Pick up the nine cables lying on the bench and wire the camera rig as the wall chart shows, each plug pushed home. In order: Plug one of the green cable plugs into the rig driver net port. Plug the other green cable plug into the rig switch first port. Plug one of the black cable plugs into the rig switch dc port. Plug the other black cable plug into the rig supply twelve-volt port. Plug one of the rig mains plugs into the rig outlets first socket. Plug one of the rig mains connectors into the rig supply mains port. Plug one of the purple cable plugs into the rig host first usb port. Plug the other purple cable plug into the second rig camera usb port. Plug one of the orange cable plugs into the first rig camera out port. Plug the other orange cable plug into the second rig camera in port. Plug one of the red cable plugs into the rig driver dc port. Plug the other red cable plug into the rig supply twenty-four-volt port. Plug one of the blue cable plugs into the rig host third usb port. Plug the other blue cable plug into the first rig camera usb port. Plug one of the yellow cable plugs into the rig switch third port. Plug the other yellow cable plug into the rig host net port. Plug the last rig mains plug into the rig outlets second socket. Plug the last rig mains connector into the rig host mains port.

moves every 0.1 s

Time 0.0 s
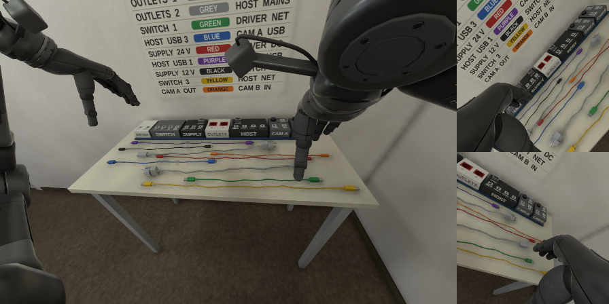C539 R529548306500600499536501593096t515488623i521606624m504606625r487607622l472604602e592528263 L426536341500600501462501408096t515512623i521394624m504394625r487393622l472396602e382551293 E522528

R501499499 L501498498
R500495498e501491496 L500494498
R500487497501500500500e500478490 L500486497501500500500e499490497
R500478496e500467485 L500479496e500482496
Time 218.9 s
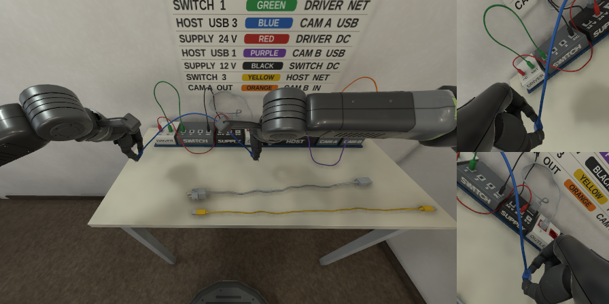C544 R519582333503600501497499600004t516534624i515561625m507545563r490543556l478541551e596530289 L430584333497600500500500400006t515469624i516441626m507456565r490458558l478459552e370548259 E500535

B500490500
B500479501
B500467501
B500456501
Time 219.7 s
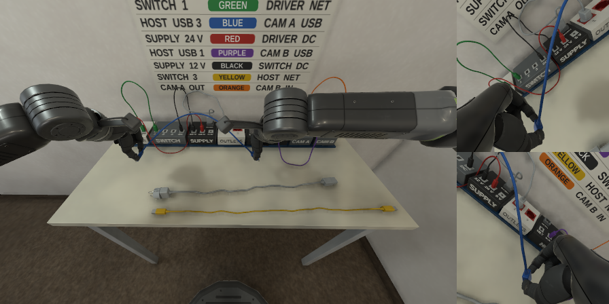C544 R519582333503600501497499600004t516534624i515561625m507545563r490543556l478541551e593530289 L430584333497600500500500400006t515469624i516441626m507456565r490458558l478459552e367548260 E500535

B500429501
B500431501
B499433501
B499437501
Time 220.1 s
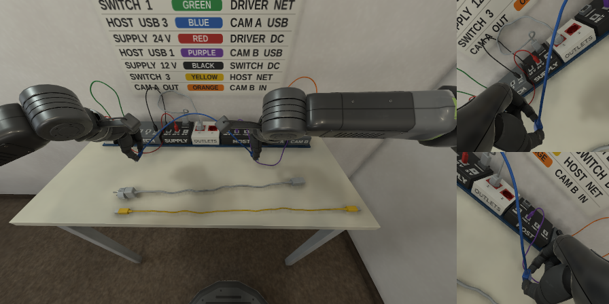C544 R519582333503600501497499600004t516534624i515561625m507545563r490543556l478541551e592530289 L430584333497600500501500400006t515469624i516441626m507456565r490458558l478459552e366548259 E500535

B499445501
B500453500
B500464500
B500475500
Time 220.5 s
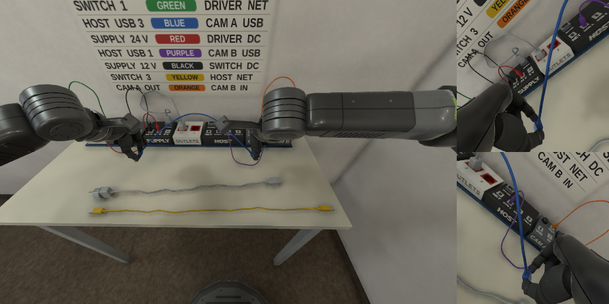C544 R519582333503600501497499600004t516534624i515561625m507545563r490543556l478541551e593530289 L429584333496600500501500400006t515469624i516441626m507456565r490458558l478459552e367548259 E500535

B500487501
hold
hold
hold
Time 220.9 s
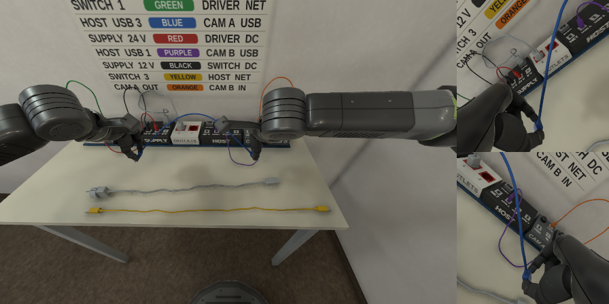C544 R519582333503600501496499600004t516534624i515561625m507545563r490543556l478541551e596530290 L430584333497600500501500400006t515469624i516441626m507456565r490458558l478459552e370548259 E500535

hold
hold
R503499503500500502500 L510498503500500498500
R503499508500500505500 L518498508500500495500
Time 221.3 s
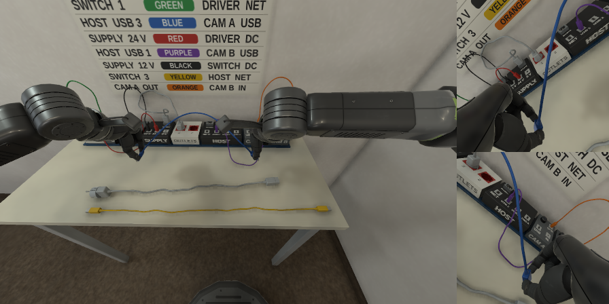C544 R519582334502600501497499600004t516534624i515561625m507545563r490543556l478541551e596530289 L432584334499600500500500400006t515469624i516441626m507456565r490458558l478459552e370548260 E500535

R504498515501501509500 L533498515500500491500
R506498519501501512500 L544496520501500489500
R506497522500501514500 L552495523501500487500
R506497522500500515500 L553495523501500486500e525499533
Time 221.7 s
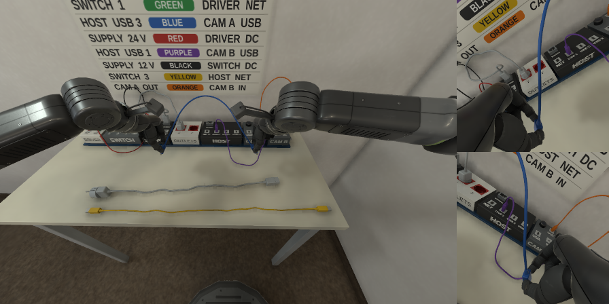C544 R520582341486599501498499600004t516534624i515561625m507545563r490543556l478541551e601535287 L449583342513599500500500400006t515469624i516441626m507456565r490458558l478459552e376548271 E500535

R506497522501500514500 L552496522501500486500
R507497523501501514500 L552496522501500485500t502493499i501507498r500500501
R506498523501501514500 L553497523501500485500t502492498i501508497m500500499r500499500
R506499522501501515500 L554496526501500485500t502490498i501509497m500499499r500499499l501499499
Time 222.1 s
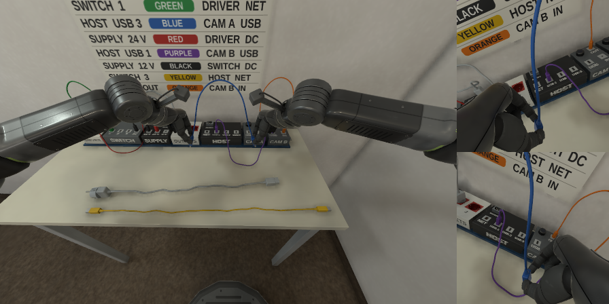C544 R522581350468595502499498600004t516534624i515561625m507545563r490543556l478541551e606541285 L470582351532595500500500400005t516469624i516441625m507456565r490457558l478459552e386550282 E500535

R506499522501501515500 L554497526501500486500t501489497i501510496m500499498r500499498e533506528
R506498522501501515500t500511497i502488496 L553497524501500486500t501488496i502511496l500499499e532506525
R505498522501501514500e503511499 L552498522501500486500t501488496i502512496
R505498523501501514500e503510499 L551499522501499486500
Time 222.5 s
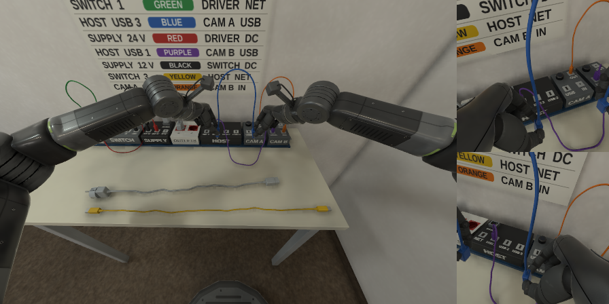C544 R523581359450587503501497600004t515533624i516560625m507545563r490543556l478541551e609546283 L491581361549587500500500400005t516468624i516441625m507455563r490457556l478458551e399552292 E500535

R505498525501501513500 L547498524501499487500
R506499528501501511500 L541499526501500488500
R503500534501500507500 L528500532
R501503539500500503500 L517502539
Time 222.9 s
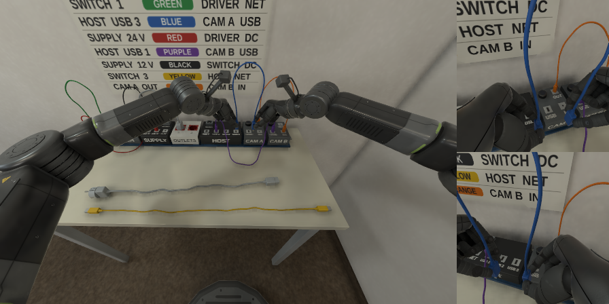C544 R525580371440580504501496600004t515533624i516560625m507545563r490543556l478541551e607550285 L506580372560580501500501400005t516468624i516441625m507455563r490457556l478458551e412556299 E500535

R499506543 L507504544501499500500
R499509542500501498500 L502507543501499501500
R499511533e474506517 L499510533e528501507
R500514520e481506512 L498513520
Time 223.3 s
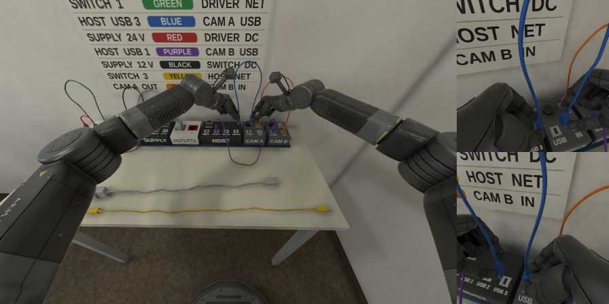C545 R525585386441580503502497600004t515533624i516560625m507545563r490543556l478541551e597553292 L508584386559580501501501400005t516468624i516441625m507455563r490457556l478458551e425557302 E500535

R500517509e490508506 L498516508
R499518502 L498518501501500501500t500491497i502511496m500500499
R499516499 L498516499t499495499i501507498
R499510499 L498510499t499496499i501505499m500500501
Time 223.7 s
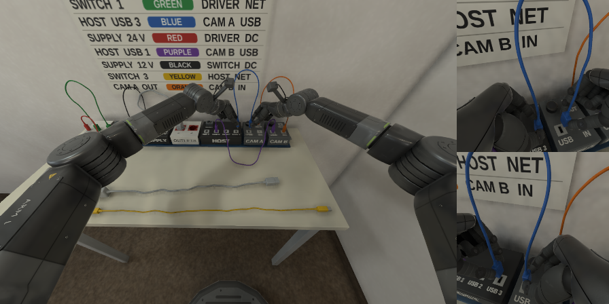C545 R525592388441581504502497600004t515533624i516560625m507545563r490543556l478541551e595556294 L507591388559581501500501400006t515469624i516441625m507455563r490457556l478458551e427560303 E500535

R500504499 L499504499m500501502r500501501l501501501
Lt500494499m500501503
Lr500501502l501501502
hold
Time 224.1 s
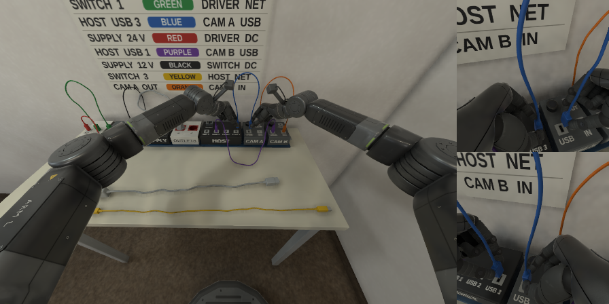C544 R525593388441581504502497600004t515533624i516560625m507545563r490543556l478541551e595556294 L507592388559581502501501400006t515469624i516440626m507456565r490458558l479459553e426561303 E500535

hold
hold
R499498498
R497498498 L498498499
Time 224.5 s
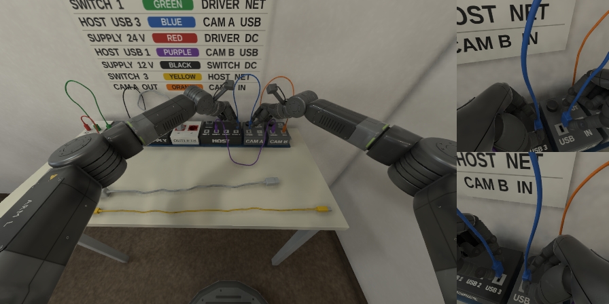C544 R525593388441581504502497600004t515533624i516560625m507545563r490543556l478541551e595556293 L507592388559581502501501400005t515469624i516440626m507456566r490458559l479459553e427561303 E500535

Rt502511497
hold
R499498499
L499499498
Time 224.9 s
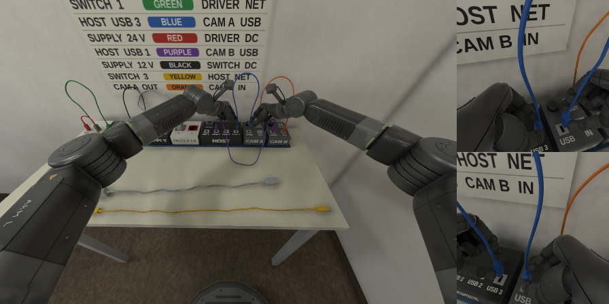C544 R524592388441581504502497600004t515533624i516560625m507545563r490543556l478541551e595556294 L507592388559581501501501400005t515469624i516440626m507456566r490458559l479459553e426561303 E500535

hold
hold
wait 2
R499500498 L498500499500500501500
R498502497500499499500 L497501500t502495498
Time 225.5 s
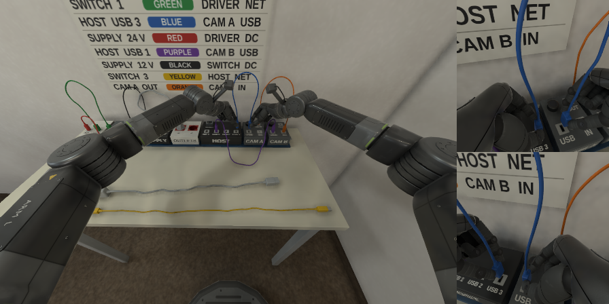C544 R524592388441581504502497600004t515533624i516560625m507545563r490543556l478541551e595556294 L507592388558581501501501400005t515469624i516440626m507456566r490458559l479459553e426561303 E500535

R498505497 L497502500499500502500
R498506498 L498502499
R499506499 L499502499
R499505499 L499502499
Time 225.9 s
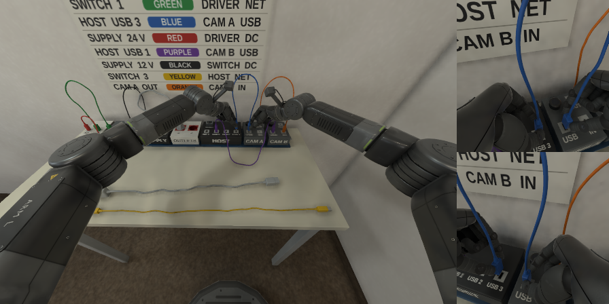C544 R524595387442581503501497600004t515533624i516560625m507545563r490543556l478541551e594557294 L506593388557582501501500400006t516469624i516440626m507456566r490458559l479459553e427561303 E500535

R499503498 L499502499t500495499i501507498
R499503498 L500501498
R500502498
R500502498
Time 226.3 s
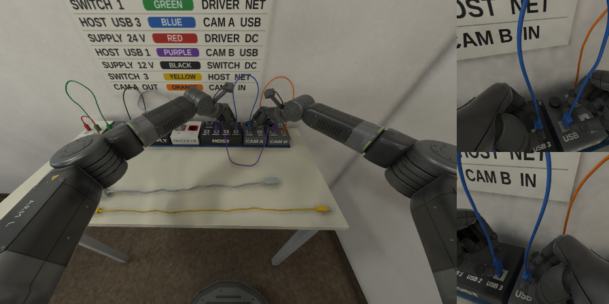C544 R524596387441581504501496600004t516533624i516560625m507545563r490543556l478541551e594558294 L506594388557582501501500400006t516469624i516441626m507456566r490458559l479459553e427562303 E500535

hold
hold
L499499499502500500500
L499499499503500501500
